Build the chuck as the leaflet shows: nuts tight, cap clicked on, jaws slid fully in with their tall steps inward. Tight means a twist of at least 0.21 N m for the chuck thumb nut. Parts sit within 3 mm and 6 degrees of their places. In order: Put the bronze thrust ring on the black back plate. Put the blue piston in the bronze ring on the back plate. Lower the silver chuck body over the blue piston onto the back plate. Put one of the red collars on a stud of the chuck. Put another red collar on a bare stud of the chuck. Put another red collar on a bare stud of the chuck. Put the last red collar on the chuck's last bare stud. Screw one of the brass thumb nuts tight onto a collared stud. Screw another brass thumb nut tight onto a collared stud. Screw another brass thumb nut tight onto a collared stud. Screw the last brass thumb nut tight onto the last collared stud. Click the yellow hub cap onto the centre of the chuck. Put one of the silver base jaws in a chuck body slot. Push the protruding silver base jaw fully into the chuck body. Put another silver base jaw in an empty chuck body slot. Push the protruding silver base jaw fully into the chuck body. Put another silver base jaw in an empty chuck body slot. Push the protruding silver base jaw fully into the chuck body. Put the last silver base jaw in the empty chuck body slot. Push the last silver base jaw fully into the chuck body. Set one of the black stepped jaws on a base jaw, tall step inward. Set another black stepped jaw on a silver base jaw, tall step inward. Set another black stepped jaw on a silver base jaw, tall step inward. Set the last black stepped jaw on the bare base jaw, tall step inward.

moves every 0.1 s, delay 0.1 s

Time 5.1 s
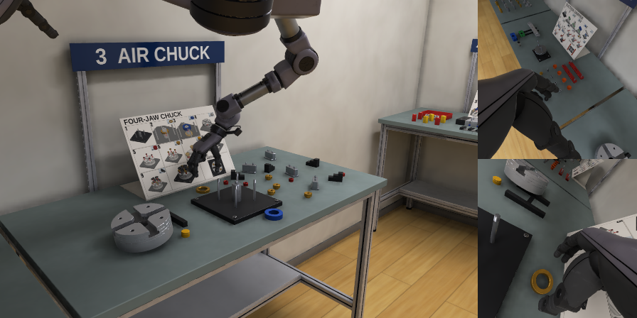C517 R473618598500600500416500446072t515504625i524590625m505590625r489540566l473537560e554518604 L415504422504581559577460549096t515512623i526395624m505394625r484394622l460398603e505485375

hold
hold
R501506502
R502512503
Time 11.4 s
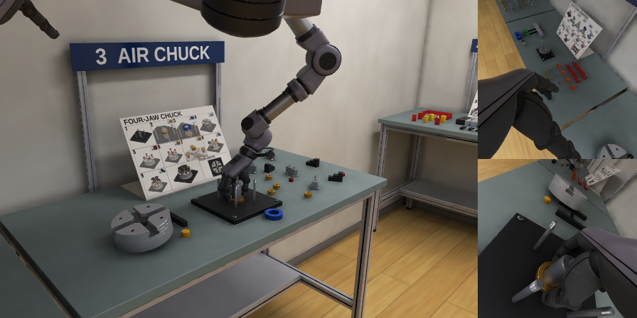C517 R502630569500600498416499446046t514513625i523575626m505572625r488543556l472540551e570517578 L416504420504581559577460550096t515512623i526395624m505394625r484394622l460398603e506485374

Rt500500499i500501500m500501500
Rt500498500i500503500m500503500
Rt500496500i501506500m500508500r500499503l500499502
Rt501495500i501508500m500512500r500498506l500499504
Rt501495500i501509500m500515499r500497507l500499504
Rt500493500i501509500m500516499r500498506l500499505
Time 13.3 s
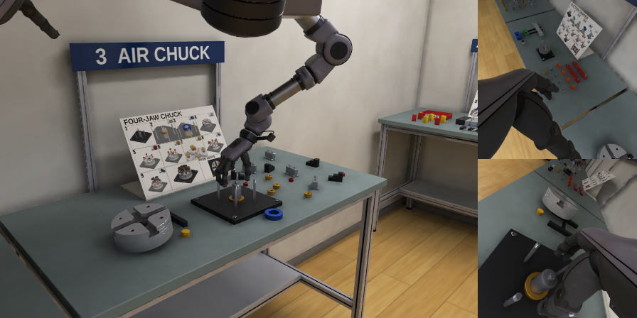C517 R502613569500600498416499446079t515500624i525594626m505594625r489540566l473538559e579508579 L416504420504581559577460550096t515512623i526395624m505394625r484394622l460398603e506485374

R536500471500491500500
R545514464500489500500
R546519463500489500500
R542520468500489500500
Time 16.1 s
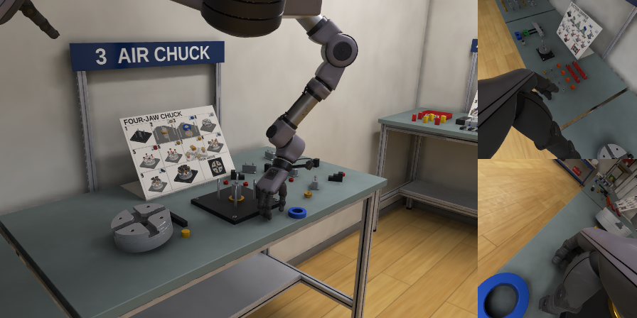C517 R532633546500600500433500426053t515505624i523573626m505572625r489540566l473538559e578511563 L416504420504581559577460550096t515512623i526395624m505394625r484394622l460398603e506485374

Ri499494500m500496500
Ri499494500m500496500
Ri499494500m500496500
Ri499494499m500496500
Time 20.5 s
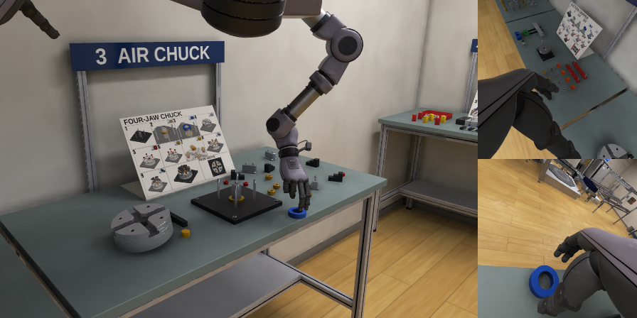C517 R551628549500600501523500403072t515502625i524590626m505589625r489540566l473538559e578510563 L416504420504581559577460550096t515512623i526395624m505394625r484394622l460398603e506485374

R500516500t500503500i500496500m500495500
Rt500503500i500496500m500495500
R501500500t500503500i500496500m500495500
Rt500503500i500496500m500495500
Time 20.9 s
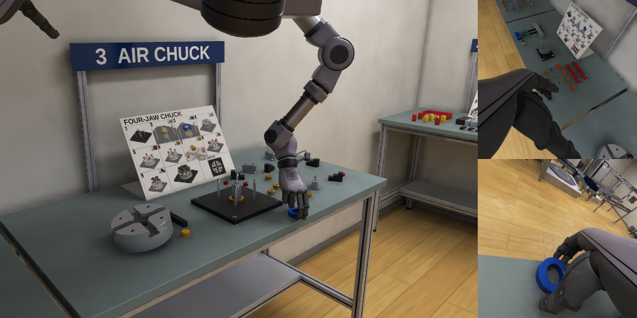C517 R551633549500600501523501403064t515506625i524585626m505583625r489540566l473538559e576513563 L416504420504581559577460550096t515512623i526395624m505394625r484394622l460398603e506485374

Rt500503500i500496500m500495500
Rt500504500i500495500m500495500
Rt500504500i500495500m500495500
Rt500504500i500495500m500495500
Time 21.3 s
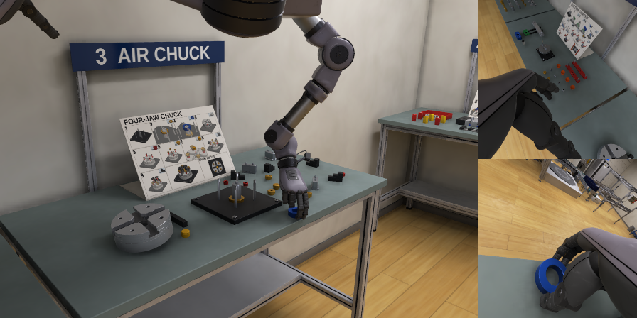C517 R551634549500600501523501403056t515509625i524581626m505578625r489540566l473538559e576513563 L416504420504581559577460550096t515512623i526395624m505394625r484394622l460398603e506485374

Rt500499500i500495500m500500499
Rt500507500m500496499r500500499
Rt501525496i499490498m500489497r500500497l500500498
Rt503540490i499483496m500483494
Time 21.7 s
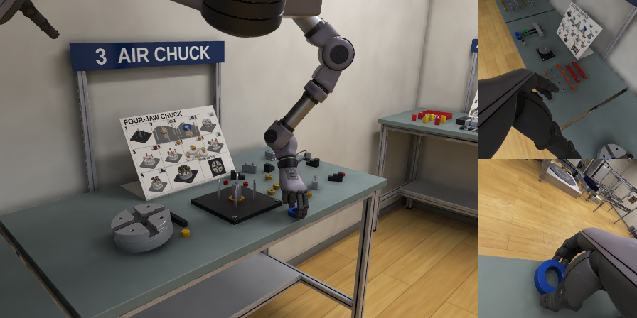C517 R551634549500600501523501403052t515510625i523577626m505575625r489540566l473538559e576513563 L416504420504581559577460550096t515512623i526395624m505394625r484394622l460398603e506485374

R500498500t504542488i499481495m500481493r500500497l500500497
R500484500t504543488i498477495m500478493r500500497
R497470501r500500497l500500498
R480464508500496500500r500500497l500500498
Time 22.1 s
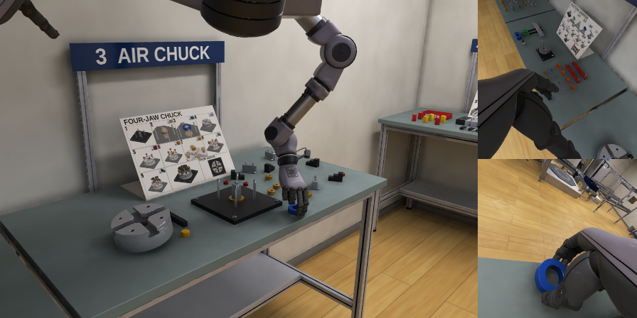C517 R551629549500600501523501403048t514512625i523577625m505575625r489540562l473538556e577511563 L416504420504581559577460550096t515512623i526395624m505394625r484394622l460398603e506485374

R460464516500492500500t505543487r500501497l500500498
R444467522500489500500
R441470524500488500500r500501498l500501498
R442473524500488500500
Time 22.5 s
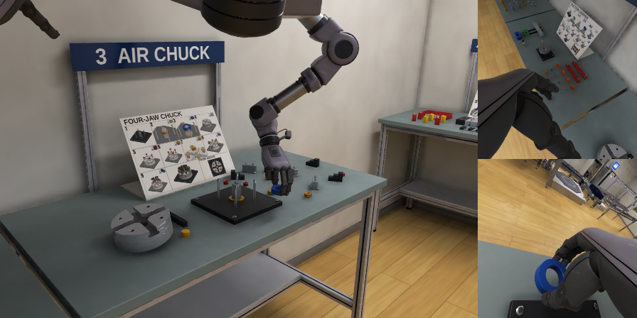C517 R535615556500600501534500406048t514512625i523576626m505575625r488541558l473538554e579509566 L416504420504581559577460550096t515512623i526395624m505394625r484394622l460398603e506485374

R440474525500488500500r500501498l500501498
R441480525500488500500
R446489522500489500500
R462505515500492500500m500478492r500501499l500501499
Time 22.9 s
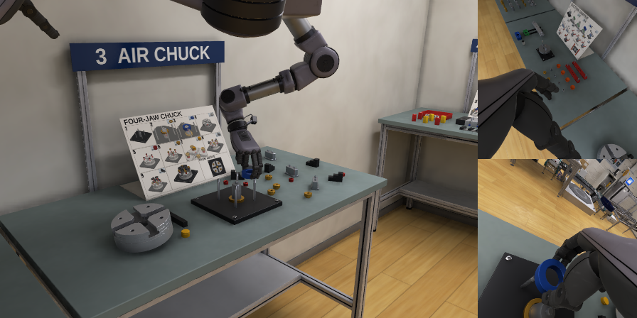C517 R511606565500600501549500413048t514512625i523576626m505575625r488542556l473539552e568519577 L416504421504581559577460550096t515512623i526395624m505394625r484394622l460398603e506485374

R480517508500495500500
R494516503
R498506501
hold
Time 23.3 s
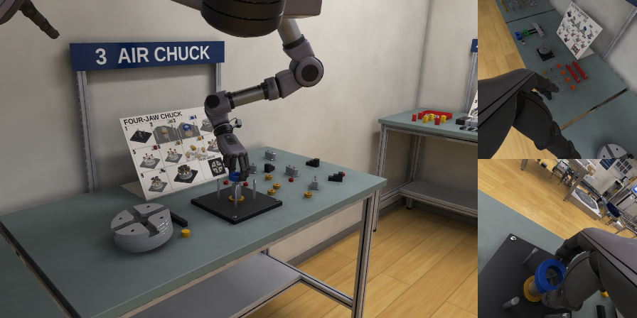C517 R503611568500600500555500416048t514512625i523576626m505575625r488543555l472540551e557526579 L416504420504581559577460550096t515512623i526395624m505394625r484394622l460398603e506485374

hold
R499506499
R498512499t506543487i498477494
R498517499
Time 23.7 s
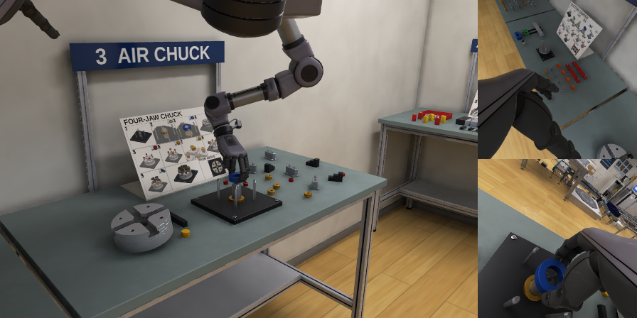C517 R503612568500600500555500416048t514512625i523576626m505575625r488543555l472540551e557526579 L416504421504581559577460550096t515512623i526395624m505394625r484394622l460398603e506485374

R499518500
R500523501
R500527500
R500523500
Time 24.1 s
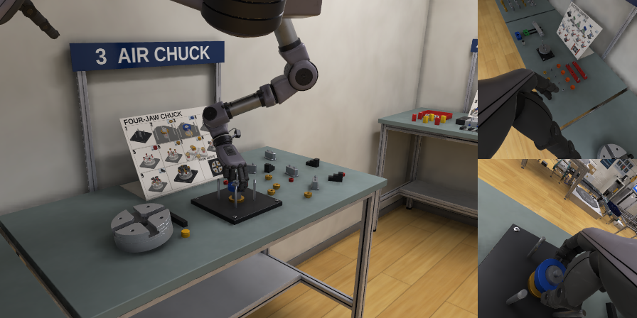C517 R503621568500600500555500416048t515512625i523576626m505575625r488543555l472540551e552529577 L416504420504581559577460550096t515512623i526395624m505394625r484394622l460398603e506485374

R500516500
R500508500
hold
hold
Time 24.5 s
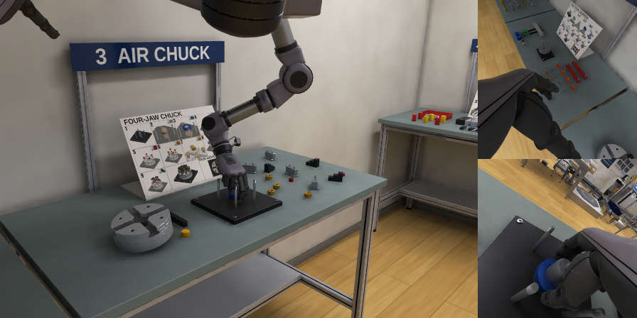C517 R503627568500600500555500416048t515512625i523576626m505575625r488543555l472540551e549531575 L416504420504581559577460550096t515512623i526395624m505394625r484394622l460398603e506485374

hold
Rt502523496i499488498m500489497 L502510505504497499500
Rt500499500i500499500m500499500 L505521511509494497500
R501499501i500501500m500501500 L508535518515491496500
R500496501 L510543522519489495500
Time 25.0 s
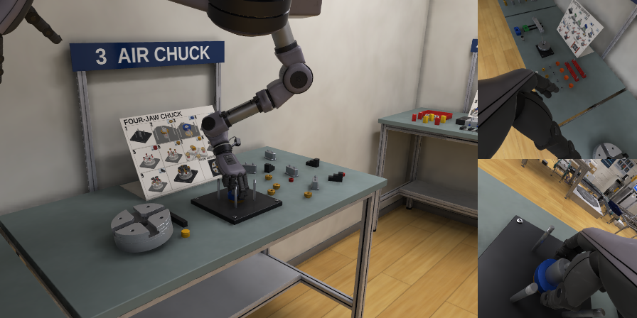C517 R503627568500600501555500416050t515511625i523577626m505575625r488543555l472540551e549531575 L417508423503577563574456551096t515512623i526395624m505394625r484394622l460398603e508485374

R500486501t500501500i500501500m500501500 L512552526522487494500
R499475501i500501500m500501500 L513554528523485493500
R499467501500501500500t500496500i500505500m500505500r500500501 L513557530524484493500
R498465498501504498500i501507500m500508500r500498505l500499504 L514558530524485493500
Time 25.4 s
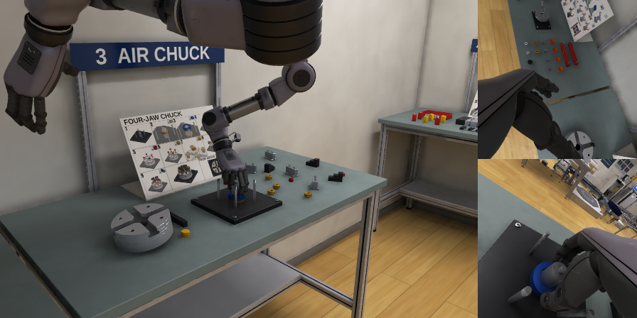C517 R502621568500600501555501416052t515510625i523578626m505577625r488543555l472540551e552529577 L421527434495555583561436546096t515512623i526395624m505394625r484394622l460398603e518496379

R492472495502513493500t500498500r500497506 L514558530524485493500
R485481491504522488500t500501500i500502500r500498507l500499505 L514556530523485493500
R480489488505529484500t500502500r500499505l500499505 L515558532524484492500
R479495486505531483500r500500504 L515557532523485493500
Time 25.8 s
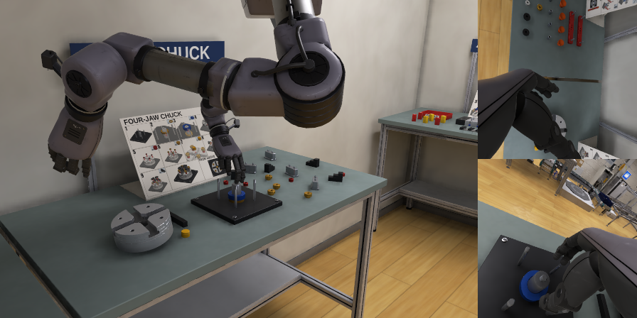C517 R500610567509600504540500408063t515507625i524585626m505584625r489540562l473539555e554528579 L426549447479525595545417532096t515512623i526395624m505394625r484394622l460398603e531519400

R478497484504531482500l500499503 L514557531523485493500
R476496484504531481500t500501500 L514557532523485493500
R475495484503530480500 L513552530522486493500
R474493483502529480500 L513547526519488493500
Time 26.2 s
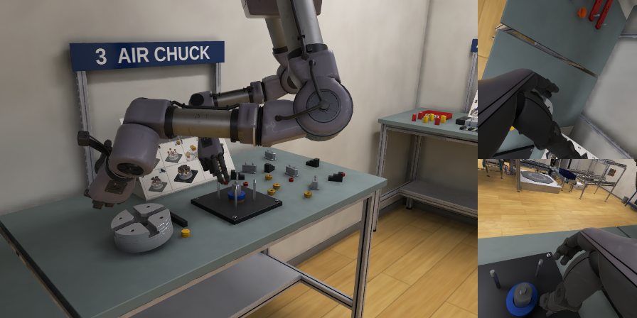C517 R492608560535594501497502400061t515508625i524585626m505584625r489540566l473537559e545532577 L431572460460495592532406509096t515512623i526395624m505394625r484394622l460398603e539530423

R473492483502529480500 L510536520515490495500
R472491482502529479500 L507526514510493496500
R470490481502528478500 L503514507505497498500
R469490481501528477500
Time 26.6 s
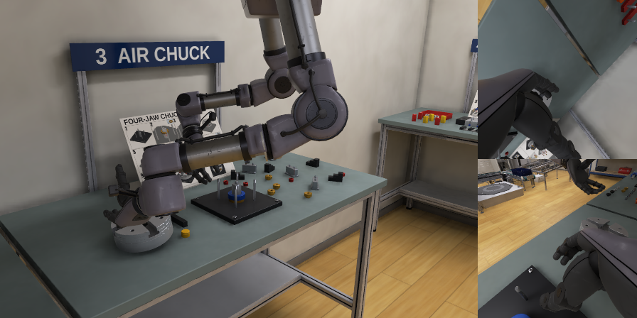C517 R481604552560578482455514412061t515509625i524585626m505584625r489540566l473537560e533536576 L435587469446478581525404490096t515512623i526395624m505394625r484394622l460398603e540534436

R467491481501528477500 L500500500
R467493483501527476500
R465494483500526476500
R463494483499526475500
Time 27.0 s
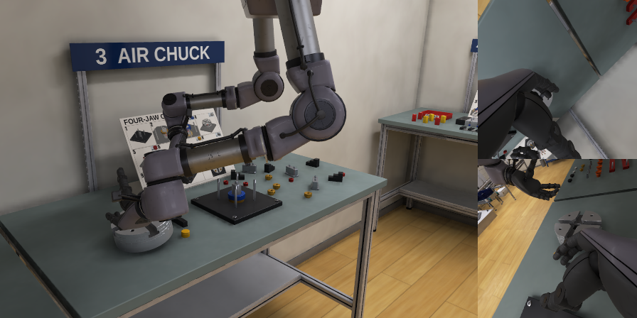C517 R469600544571558461435532431061t515509625i524585626m505584625r489540566l473537560e525537575 L435588469446477581525404490096t515512623i526395624m505394625r484394622l460398603e540534436

R462494483499525474500
R462494484499524474500
R461494484499524474500
R460494484498524473500
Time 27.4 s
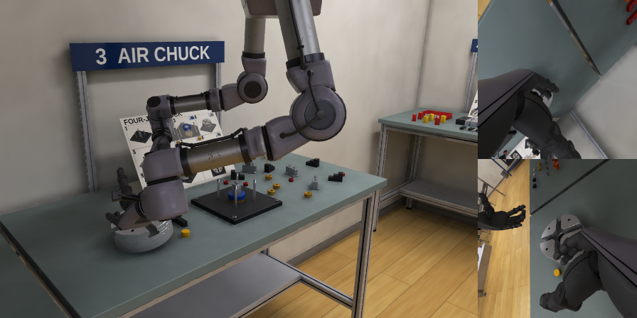C517 R454596536569531435431557455061t515509625i524585626m505584625r489540566l473537560e513538573 L435588469446477581525404490096t515512623i526395624m505394625r484394622l460398603e540534436

R460494485498523473500
R459494486498522472500
R458493486497522471500
R460492487497520472500
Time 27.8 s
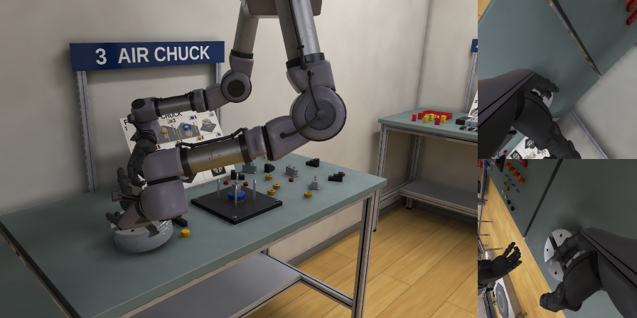C517 R436593529551505414447581473061t515509625i524585626m505584625r489540566l473537560e500537571 L435588469446478581525404490096t515512623i526395624m505394625r484394622l460398603e540534436

R462492488497519473500
R466493490497517475500
R474494492498513480500
R481496495499509486500
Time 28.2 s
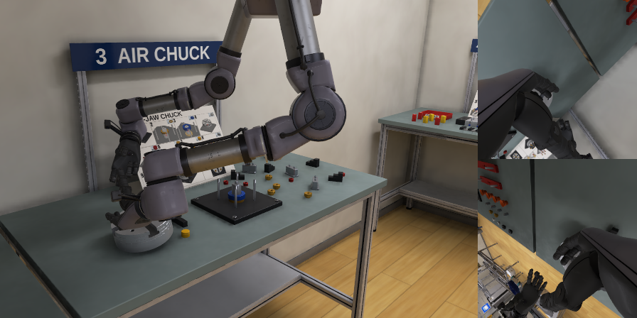C517 R420589523524485404476595479061t515509625i524585626m505584625r489540566l473537560e489535569 L435588469446478581525404490096t515512623i526395624m505394625r484394622l460398603e540534436

R490498497499505493500
hold
R501500500500500499500
hold
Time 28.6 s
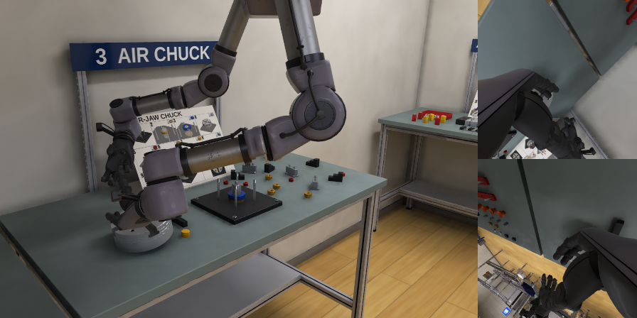C517 R414587522514481403487597480061t515509625i524585626m505584625r489540566l473537560e485534568 L435588469446478581525404490096t515512623i526395624m505394625r484394622l460398603e540534436

hold
B500499502
B498492509
B494478523
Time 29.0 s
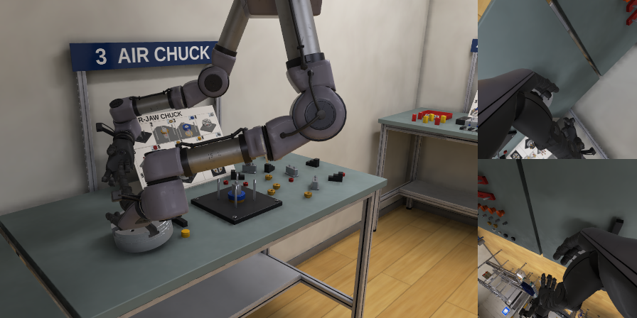C517 R414587521514481403487597480061t515509625i524585626m505584625r489540566l473537560e485534568 L435588469446478581525404490096t515512623i526395624m505394625r484394622l460398603e540534436

B490463539
B488451552
B487444559
B487442560
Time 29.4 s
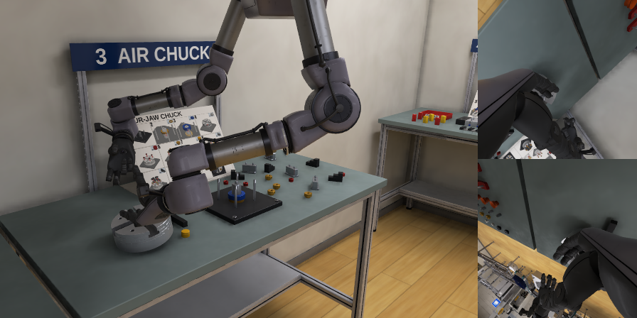C517 R417587525528481406490597478061t515509625i524585626m505584625r489540566l473537560e481534581 L445588476435478573526404494096t515512623i526395624m505394625r484394622l460398603e554534458

B488448553
B490459542
B493473529
hold
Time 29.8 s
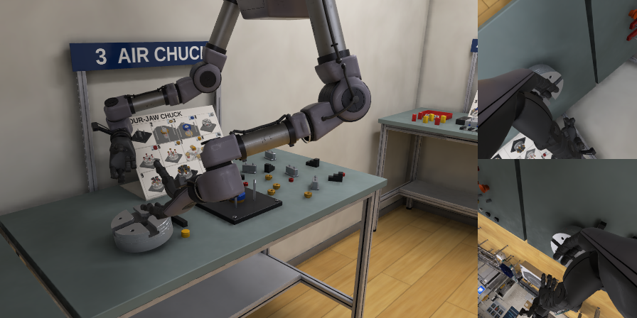C517 R420587529539482410493597477061t515509625i524585626m505584625r489540566l473537560e477534591 L453588484427478564526404497096t515512623i526395624m505394625r484394622l460398603e563534477

hold
hold
hold
hold
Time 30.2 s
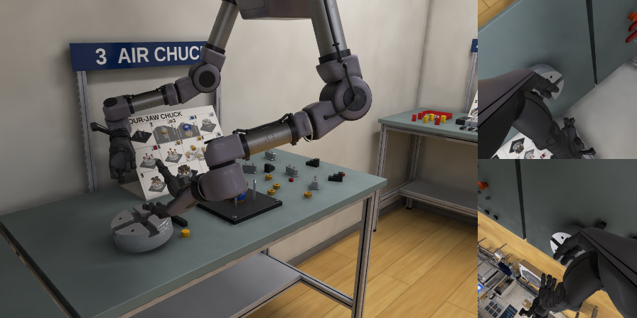C517 R420587529540481410493597477061t515509625i524585626m505584625r489540566l473537560e476534593 L453588484426478563527404497096t515512623i526395624m505394625r484394622l460398603e564534480

hold
R500498498 L501500498
R500497497500499500500 L502500497500499500500
R501498496 L502500497
hold
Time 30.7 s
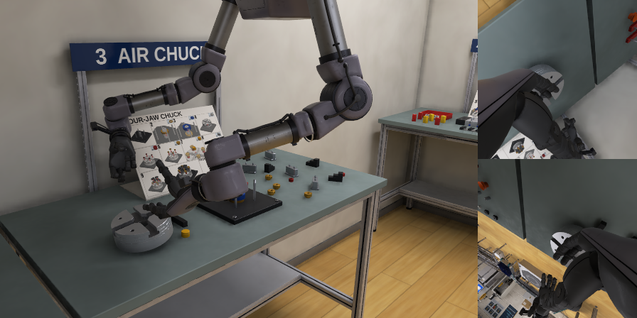C517 R420587528540482410493597477061t515509625i524585626m505584625r489540566l473537560e476534592 L454588483426478563527404497096t515512623i526395624m505394625r484394622l460398603e564533480

R500500500 L500500500
hold
hold
Lt517491502i501493497m500497500
Lt548461497i502480490m500484497r499492498l500498499
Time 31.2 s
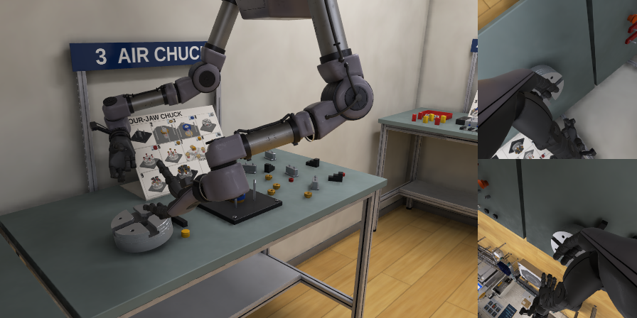C517 R420587528540482410493597477061t515509625i524585626m505584625r489540566l473537560e476534592 L454588483425478563527404497096t515512623i526395624m505394625r484394622l460398603e565533479

Lt559431479i503471482m500471491r498479491l499493496
Lt536413459i504470476m500463482r497474486l497486489
Lt497422456m500471481r497474481l497485487
Lt480453472m500486489l497486487
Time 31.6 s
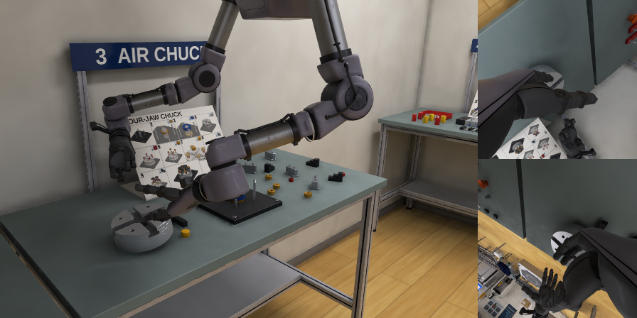C517 R420587528540482410493597477061t515509625i524585626m505584625r489540566l473537560e476534592 L454588483425478563527404497066t580446604i529366607m505363616r482374613l459392599e564533479

Lt483480489i500497496m500494493r499490491l498492491
Lt491493497r499495495
Lt493496498l499498497
Rt516507501i501509499m500504501r500500502 Lm500499499
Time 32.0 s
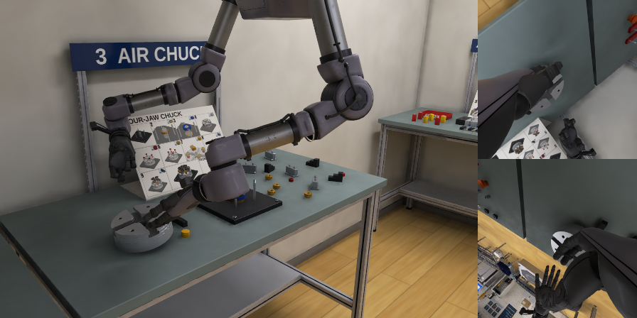C517 R420587528540482410493597477061t515509625i524585626m505584625r489540566l473537560e476534592 L454588483425478563527404497031t561399575i530357597m505348603r480356598l456381589e564533479

Rt543531493i503528493m500516501r500499516l500500506 Lt499499499
Rt553555477i505547480m500540496r499525547l499507527 Lt499499500
Rt535570460i505545475m500554484r494576546l492543543
Rt496566457i503525484m500544481r492597516l484578522
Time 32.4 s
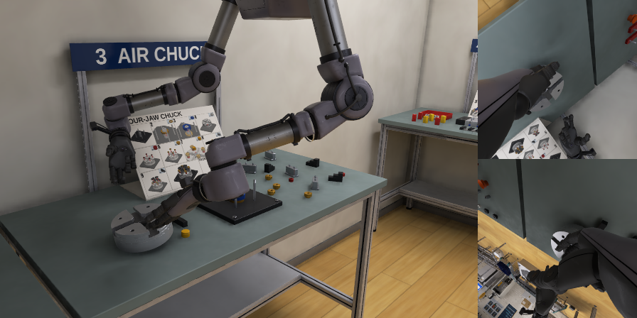C517 R420587528540482410493597477055t568548611i528623614m505615625r489550603l473539579e476534592 L454588483425478563527404497029t557396574i530357597m505347602r480355597l456381589e565533479

Rt484541472i501509492m500523485r493578483l484575495
Rt487517489i501505495m500510491
Rt497504497m500507493r499511490l497511491
R500502500t495503499r500503496l499503497 L500502500
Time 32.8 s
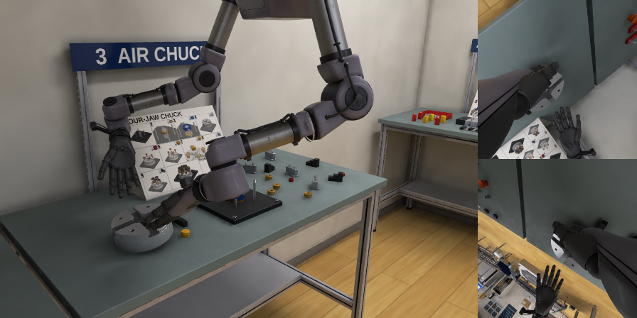C517 R420587528540482410493597477029t560601576i530641600m505649607r480643600l456619588e476534592 L454588483425478563527404497029t556396574i530357597m505347602r480355597l456381589e565533479

R501511498t495503499i500500499r500500499 L498511502
R502521497 L497521505500499499500
R504525495r500499500 L495524507
R505523494r500503496 L494522509
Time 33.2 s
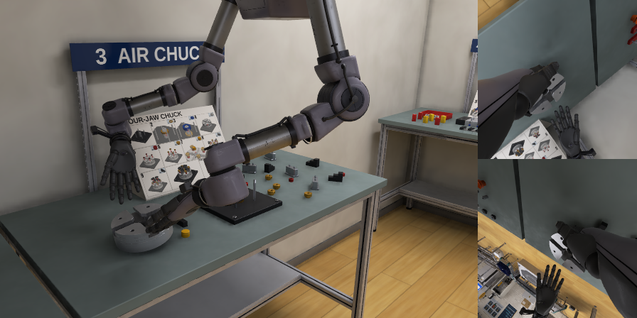C517 R420591527540481410494597477029t556604575i530643598m505654602r480642601l456622585e473532590 L453592484425478562526404497029t556396574i530357597m505347602r480355597l456381589e562534481

R507514491l500500499 L493513510
R508506489 L492506511
R510502487l500500499 L491500512
R511500486l500500501 L489499514
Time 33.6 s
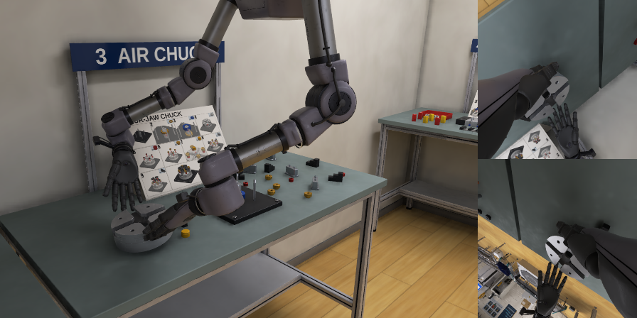C517 R423597524540481410493597477029t555604574i530643597m505654602r480642601l456622585e470531587 L450598488425478562526404497029t556396574i530357597m505347602r480355597l456381589e556536484

R512498484l500500501 L488497517501500500500
R515498481r500501498 L486497520m500501502r500503504
R515499483m500498502 L488497518m500502502
Rm500497503r500500499 Lm500504506r501504506
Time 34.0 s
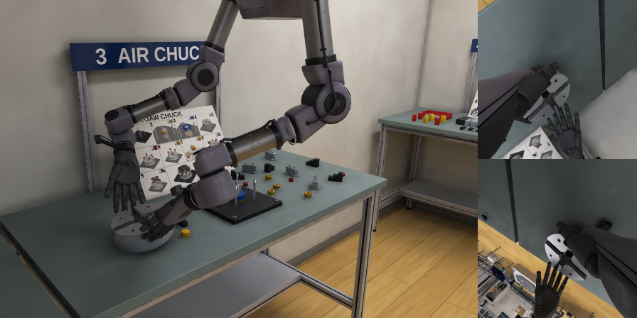C517 R425597521541488410490598482030t555604574i530643597m505656599r480645597l456622586e476533585 L448599491424484563522402502032t556396574i530357597m505341594r479349589l456381589e555537490

Rm500496504r500499500 L493496511m500506508r501507510
Rm500496505r500496503 Lm500508511r501509513
R512500489m500496504r500499499 Lr501511515
R512496488m500496505r500496502 L494492510m500510514r501512516
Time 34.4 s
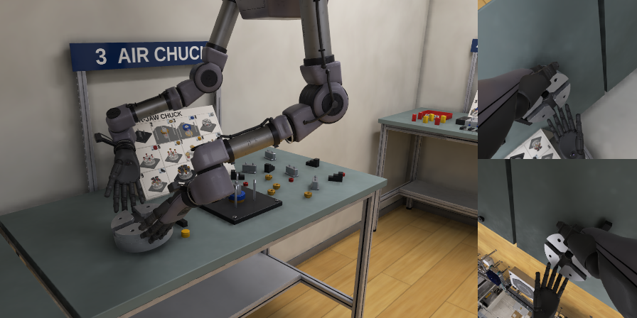C517 R425597520541491409489598485030t555604574i530643597m505656599r480646597l456622586e478533584 L447599492424487564520402504033t556396574i530357597m505339591r479347586l456381589e554537491

R511491488m500495505r500500498 L493488510m500511515r502513516
R511489489m500493508r500498499 L492484510m500513516r502515518
R510486491490500496500m500491512r501496504 L493480510508499507500t499500500m500517520r502516519
R510482497488500499500m500487516r501493508 L496477513505500510500m500518520r502518520
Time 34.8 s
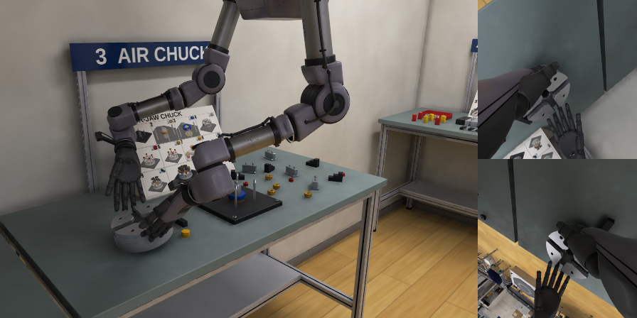C517 R427595519541490409489598484033t555604574i530643597m505662590r479652586l456622586e481535584 L447596492424487564521402504032t556396574i530357597m505340594r479348587l456381589e556537492

R512478501486500501500m500486519r501488514 L500474514502500513500r502519521
R513474502485500503500m500482523r501489515 L502470513500500514500m500517518r502520521
R512472501485499502500m500483522r502485519 L502468512500500513500r502520520
R509467497488499500500m500479524r502485520 L498463510m500517517r502521520
